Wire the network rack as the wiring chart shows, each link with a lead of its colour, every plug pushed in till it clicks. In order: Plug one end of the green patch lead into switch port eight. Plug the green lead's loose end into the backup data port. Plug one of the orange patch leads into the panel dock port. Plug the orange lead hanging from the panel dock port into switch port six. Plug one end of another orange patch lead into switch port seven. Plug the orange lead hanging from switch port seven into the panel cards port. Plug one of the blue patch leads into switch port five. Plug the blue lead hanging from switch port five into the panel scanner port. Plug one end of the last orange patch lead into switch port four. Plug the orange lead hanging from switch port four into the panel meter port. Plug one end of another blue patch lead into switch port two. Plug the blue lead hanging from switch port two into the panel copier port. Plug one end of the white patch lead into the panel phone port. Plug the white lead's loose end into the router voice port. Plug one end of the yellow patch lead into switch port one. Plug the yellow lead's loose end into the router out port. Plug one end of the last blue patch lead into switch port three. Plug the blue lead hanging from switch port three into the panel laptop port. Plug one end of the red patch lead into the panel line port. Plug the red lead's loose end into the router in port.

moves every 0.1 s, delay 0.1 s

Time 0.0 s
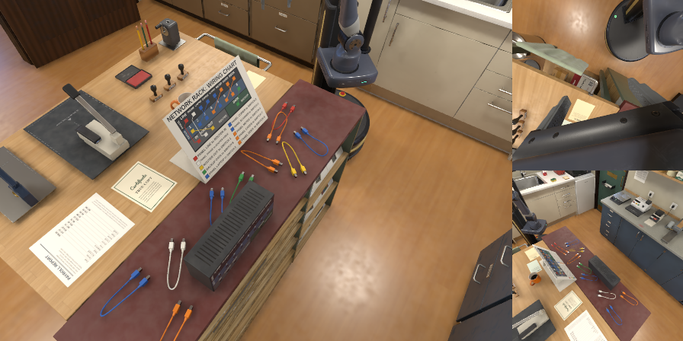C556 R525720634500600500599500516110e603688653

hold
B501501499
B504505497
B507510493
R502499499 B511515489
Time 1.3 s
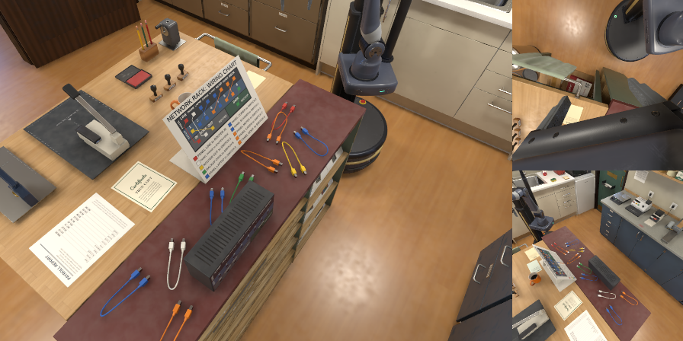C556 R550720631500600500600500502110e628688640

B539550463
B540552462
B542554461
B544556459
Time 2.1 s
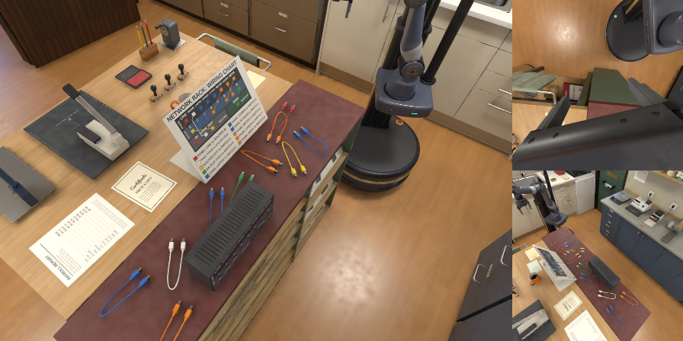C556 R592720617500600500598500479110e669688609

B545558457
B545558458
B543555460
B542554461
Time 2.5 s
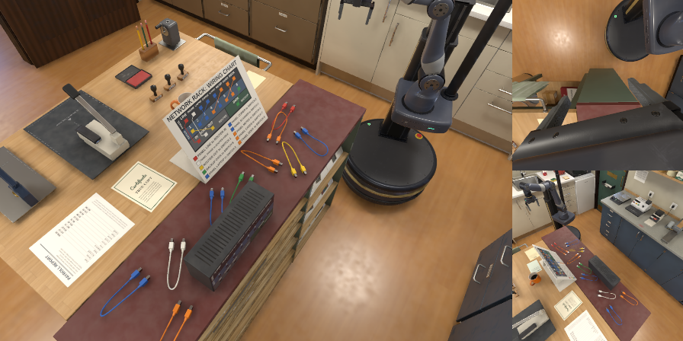C556 R612720606500600500594500466110e687688588

B541553462
B538549464
B536547466
B533544468
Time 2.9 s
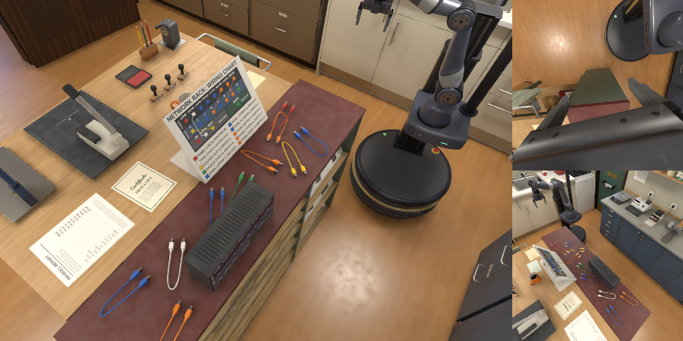C556 R629720594500600500590500456110e702688567

B530540471
B527536474
B525532477
B522529480
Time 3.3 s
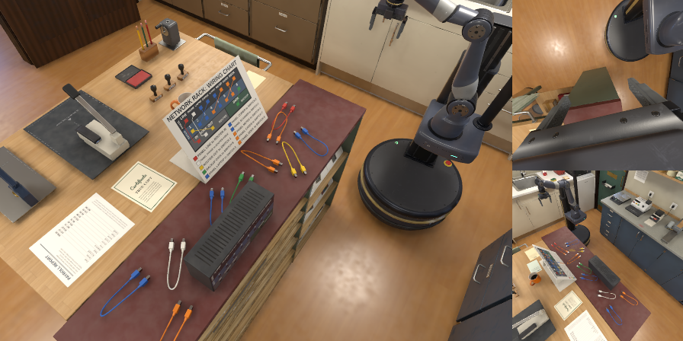C556 R641720584500600500586500449110e712688550

B517524483
B514519486
B511514490
B507509493
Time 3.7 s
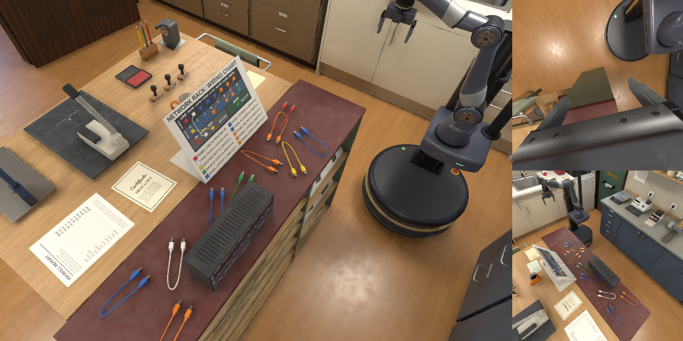C556 R647720578500600500583500444110e717688539

B503504497
B502501499
B505500500
B510500500
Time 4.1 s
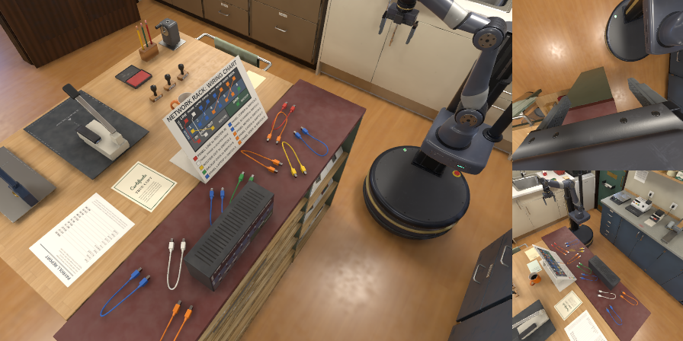C556 R648720576500600500583500444110e718688537

B515500500
B520500500
B525500500
B529500500
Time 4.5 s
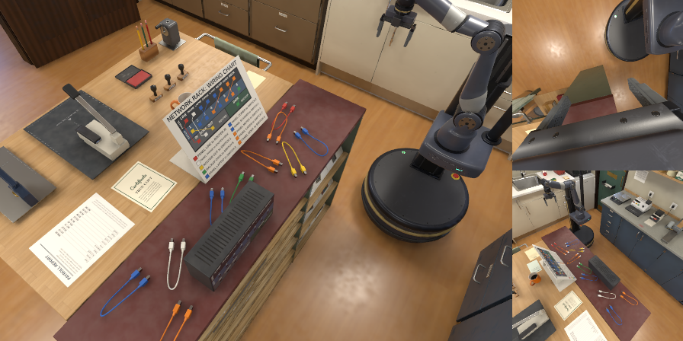C556 R644720571500600500583500444110e714688532

B533501500
B537501500
B542500500
B546500500
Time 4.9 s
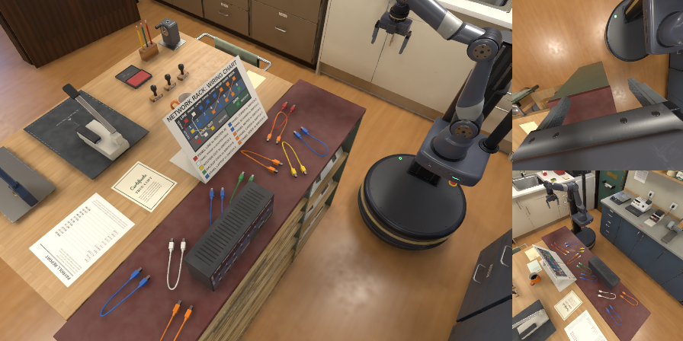C556 R636720558500600500583500444110e707688520

B550501500
B552501500
B556500500
B559500500
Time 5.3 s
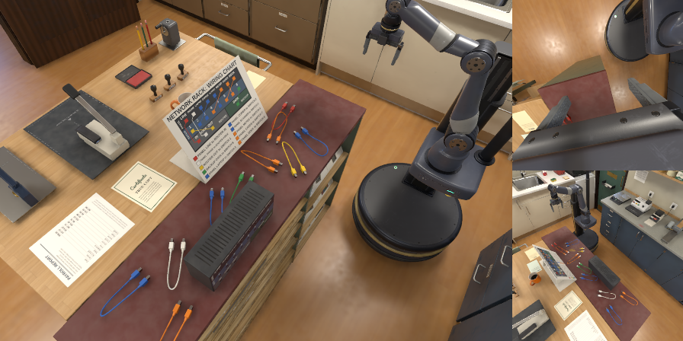C556 R624720540500600500583500444110e695688502

B562501500
B565501500
B567501500
B569500500
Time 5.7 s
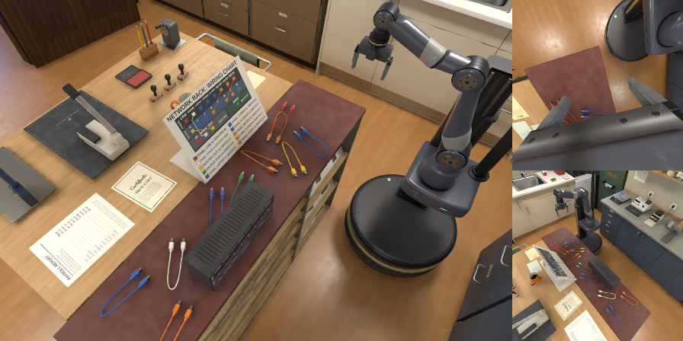C556 R609720517500600500583500444110e680688480

B570500500
B573501500
B574501500
B575501500
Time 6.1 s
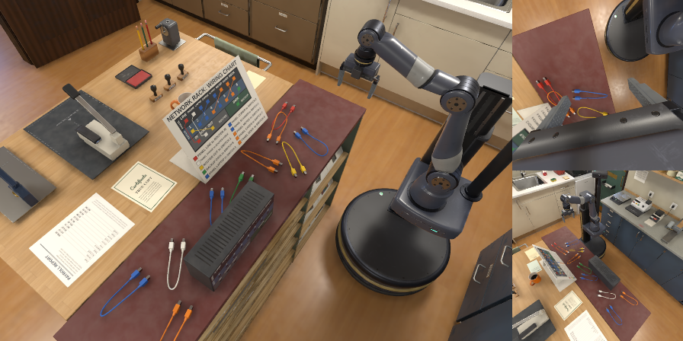C556 R592720491500600500583500444110e663688455

B575501500
B577501499
B575500499
B574500500
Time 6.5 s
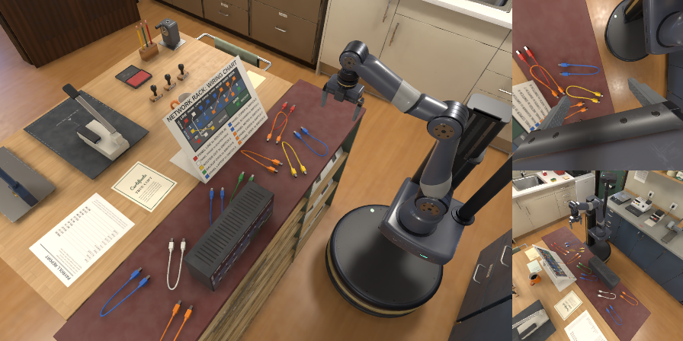C556 R573720464500600500583500444110e645688427

B574501500
B575501500
B572501500
B570501500
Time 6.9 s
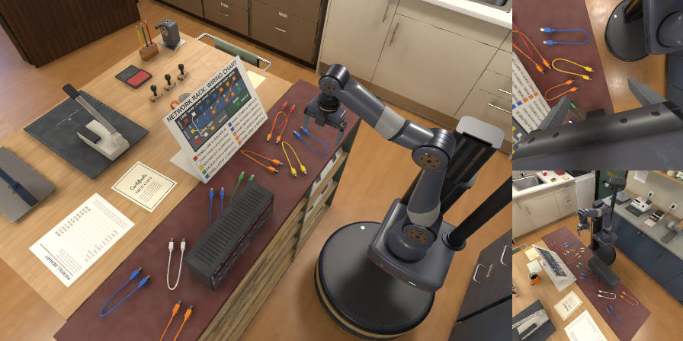C556 R555720437500600500583500444110e627688400

B568501500
B568500500
B565500500
B563500500
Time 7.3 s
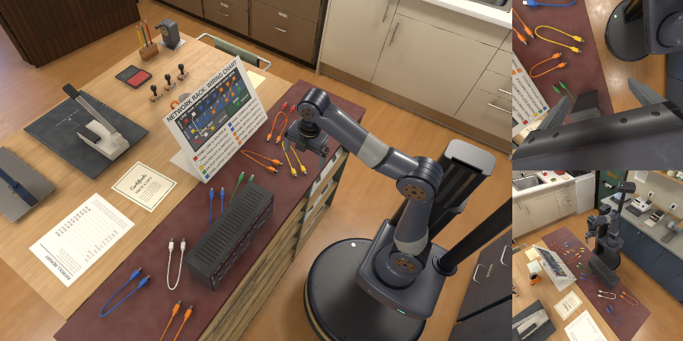C556 R539720412500600500583500444110e610688375

B560501500
B557501500
B554501500
B551500500
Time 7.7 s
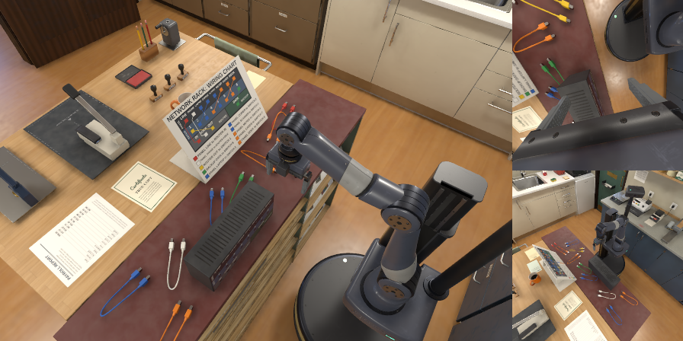C556 R525720391500600500583500444110e596688354

B546500500
B543500499
B538501499
B533501500
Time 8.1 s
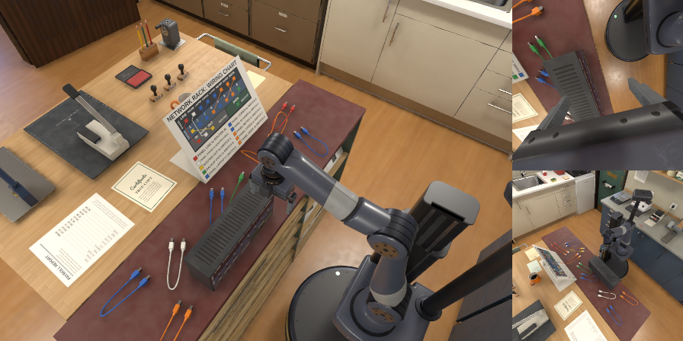C556 R513720375500600500582500443110e584688336

B530500500
B526500500
B521500500
B516500500
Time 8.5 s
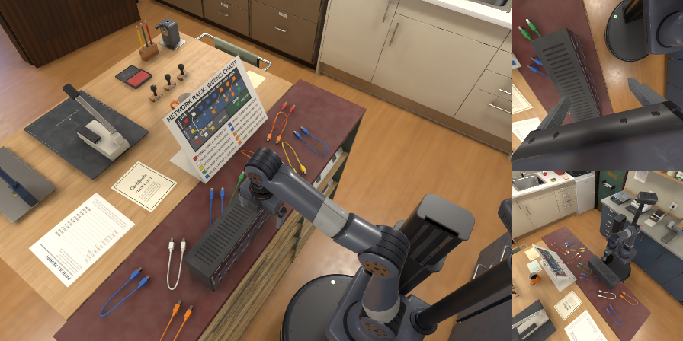C556 R506720364500600500582500443110e576688325

B511500500
B506500500
hold
hold
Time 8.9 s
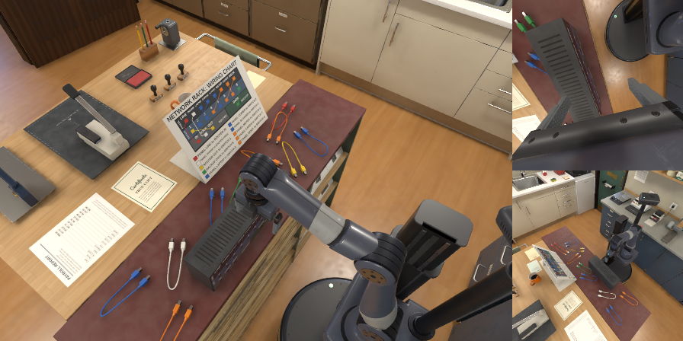C556 R504720361500600500582500443110e574688321

R499501504501500499500
R498502508502500499492
R495505516504499497500
R493507525507499496484
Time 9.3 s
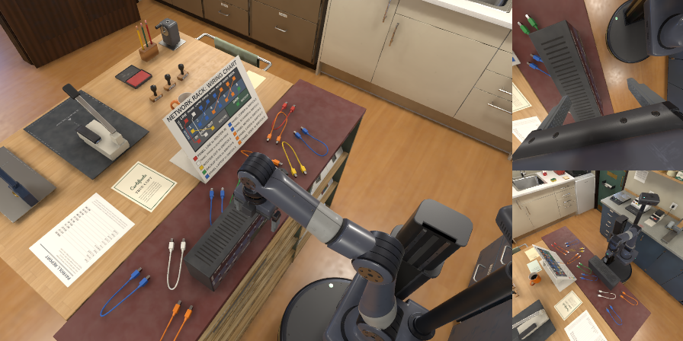C556 R504721364501600502583500444103e572689322

R491509533509499495500
R492510540510499494488
R492512542511499493500
R491512541511499493489
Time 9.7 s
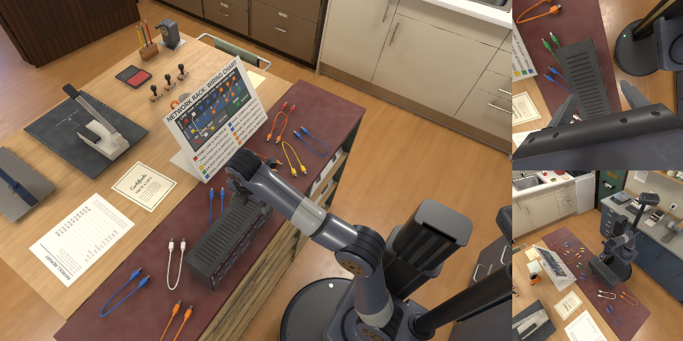C556 R500725379510598515583500445081e564693327

R490511541512499493500
R490511544512499493488
R491511543512499493500
R491512542512499493488
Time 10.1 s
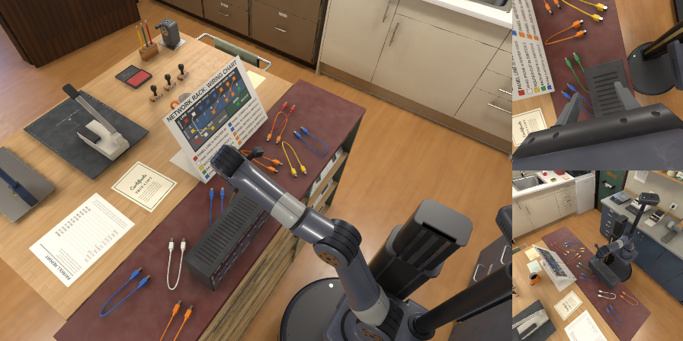C556 R496730398520593531584500446061e553700335

R491511542512499493500
R493510542512499493489
R493510541512499493500
R492510541512498493491
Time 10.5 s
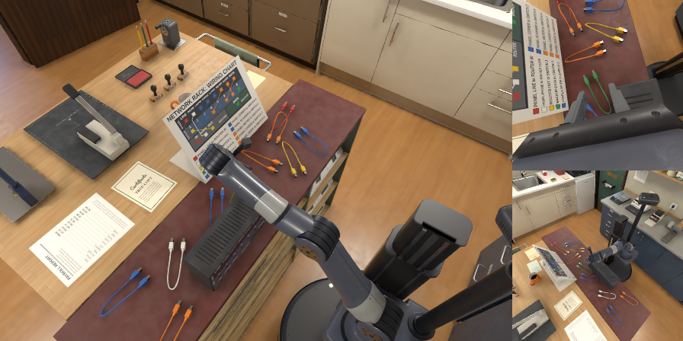C556 R492735416528584547585500447041e543710343

R491513538510499493500
R492514532509499495496
R494519525507499496500
R497520517505499497500
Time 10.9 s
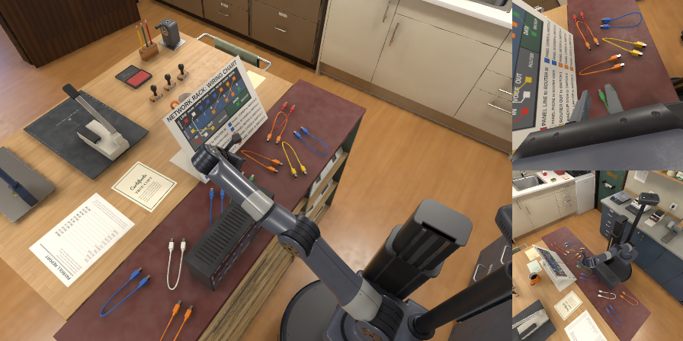C556 R488741432535573558586500449029e534725351

R498526509
R500530503
R501531500
R500530500500500500503
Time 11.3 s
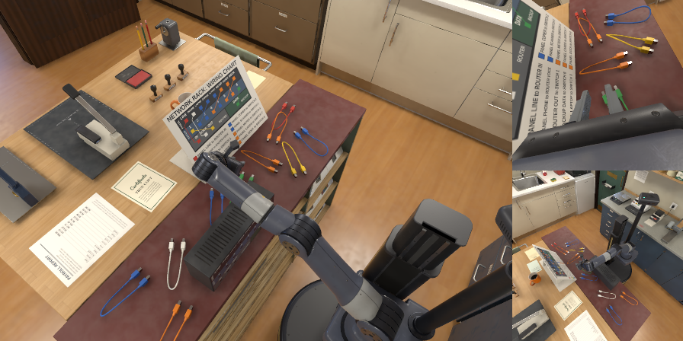C556 R488753436536571561586499449029e534725352

R500527501
R501520501
R502513500500500501496
R502508499
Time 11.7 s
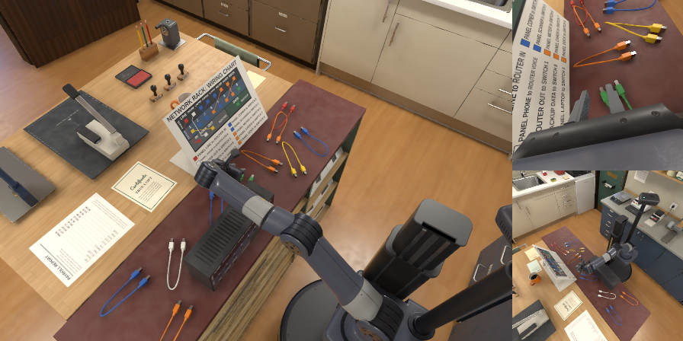C556 R488764436536571561586499449032e535724352

R502503499
hold
hold
hold
hold
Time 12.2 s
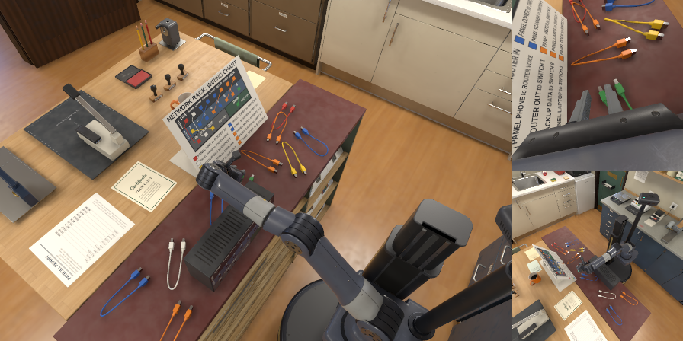C556 R488766436536571561586500449028e536723351

hold
hold
hold
R501498498
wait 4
R501501500
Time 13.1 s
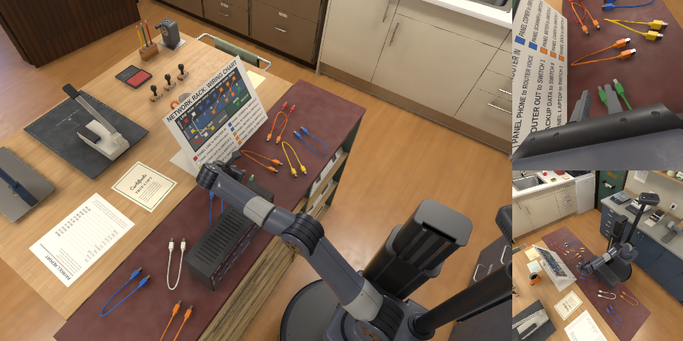C556 R488765436536571561586500449028e536723351

R501503500
R502505500
R502505500
R501504500
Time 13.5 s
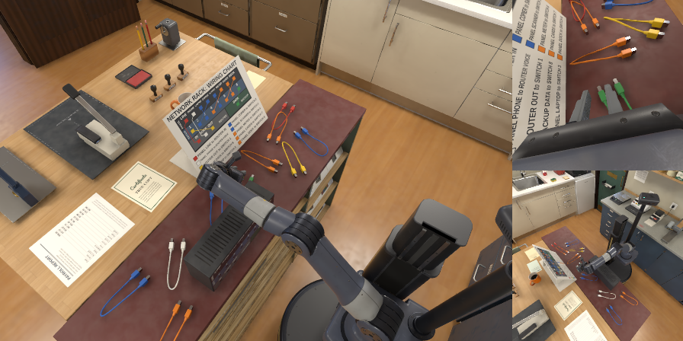C556 R488767436536571561586500449028e536723351

R501505499
R502505499
R502505499501500500500
R502505499
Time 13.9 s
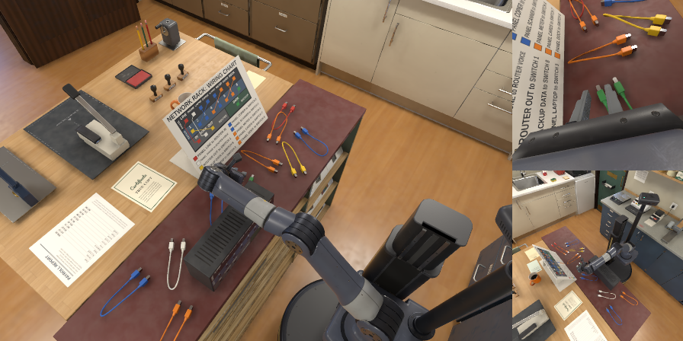C556 R489770437536571561586500449028e536722351

R501505499
R502505500
R502505500
R502504499
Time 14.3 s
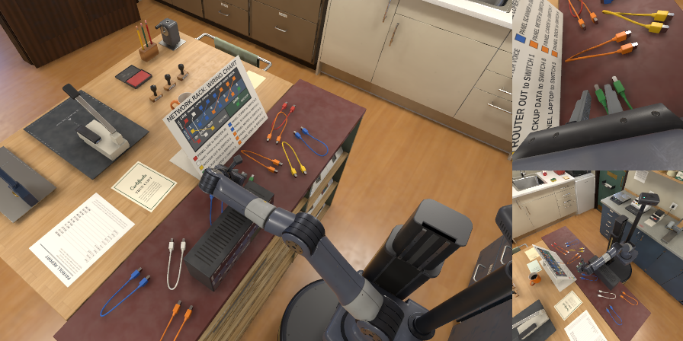C556 R489772437536570561586500449028e536722351

R502505499
R502505499
R502505499
R501504499
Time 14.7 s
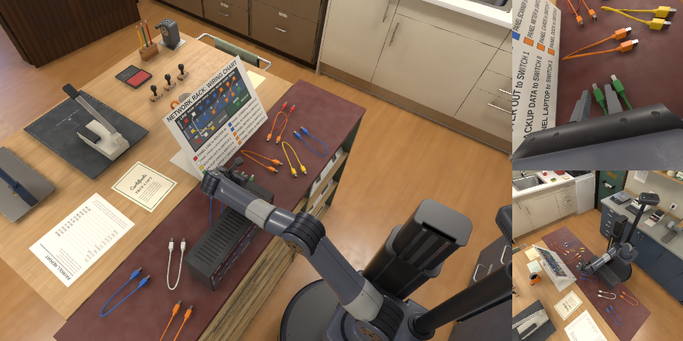C556 R490775437536570561586500449028e537722351

R501503500
R501503500
R501503499
R500502498
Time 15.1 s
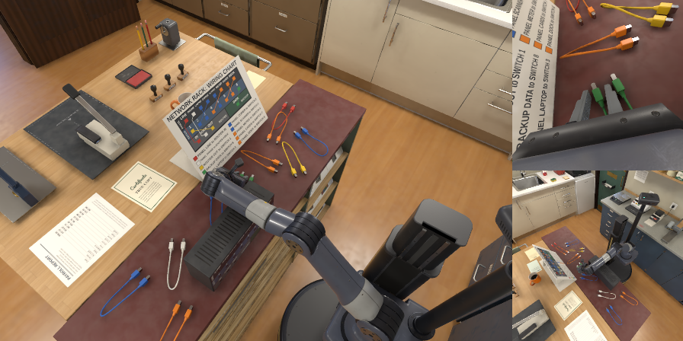C556 R490777437536571561586500449028e537722352

R500501498
hold
hold
R501500499500500500472
hold
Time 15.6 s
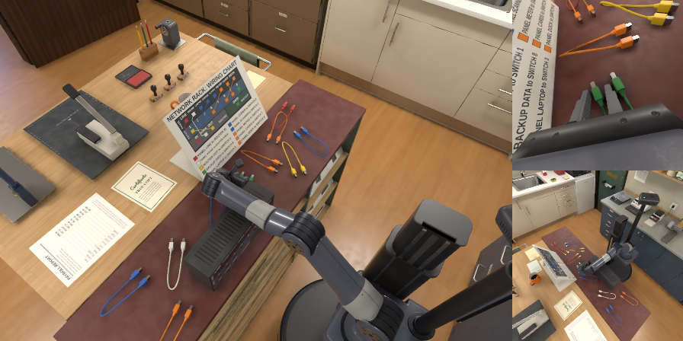C556 R490777437536570561586500449028e536722351

hold
hold
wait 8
R501497500
R501494500
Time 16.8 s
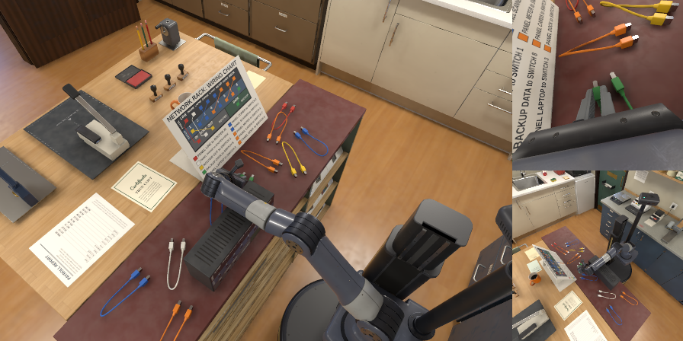C556 R490777436536570561586500449013e536722351

R501488500
R501483500
R502479500
R502476499
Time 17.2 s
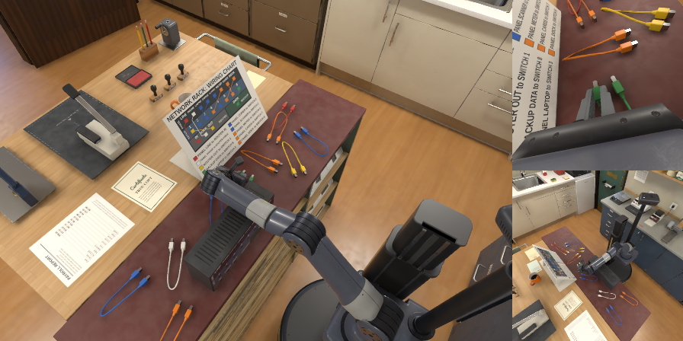C556 R490773437536571561586500450013e537721351

R502474499
R503472499500500499500
R507471498501499497500
R510471495502497495500
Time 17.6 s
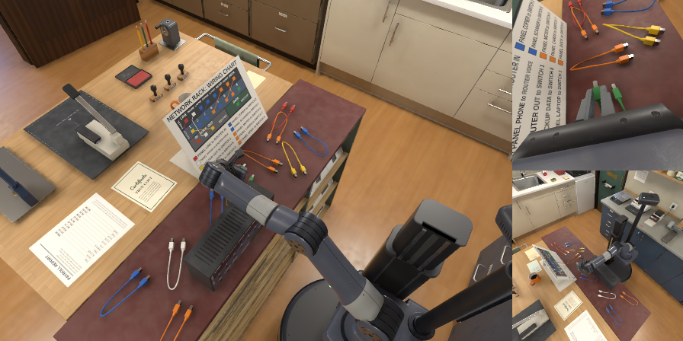C556 R491762437536570561586499449013e538720351

R514470491502495493500
R517469488502494491500
R520470487502493489500
R522471485502491487500
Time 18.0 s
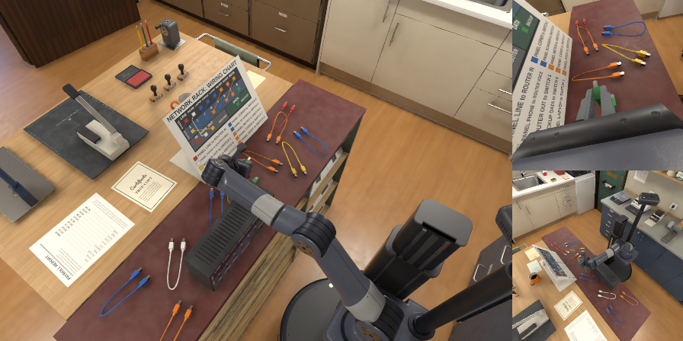C556 R496750434539565566589492455013e543712346

R522477484503491487500
R520481482503491487500
R519487483503491486500
R519491484503490486500
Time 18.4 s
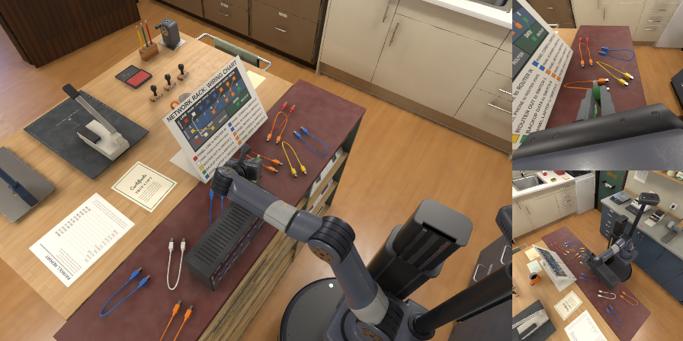C556 R505740427541555573591476467013e552702338

R519494485503491486500
R519494484503491486500
R518494484503490486500
R518494484503490486500
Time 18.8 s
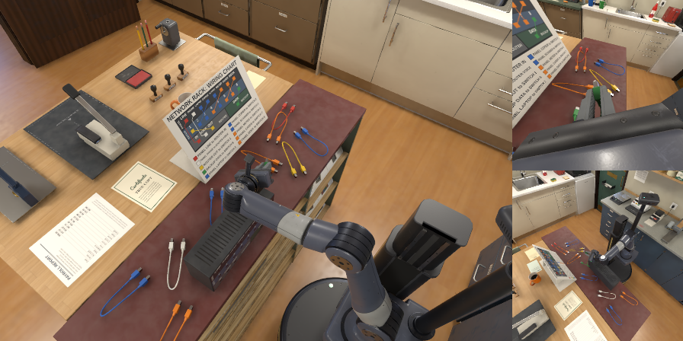C556 R513737421540542582588458479013e561695330

R518495484502491486500
R517497485502491487500
R515498487502493489500
R513498488502494491500
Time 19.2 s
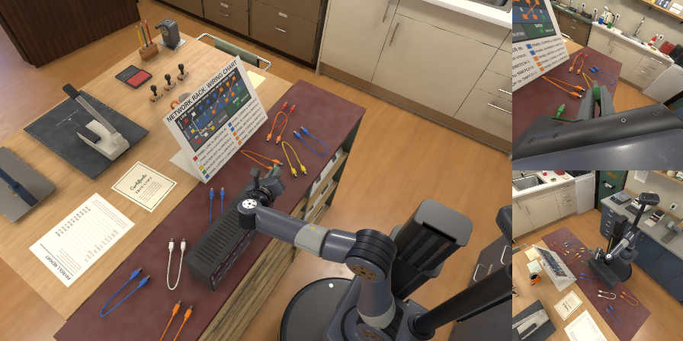C556 R521735414535531589580441489013e570690323

R509498492501496494500
R506497495501497496500
hold
R501499499
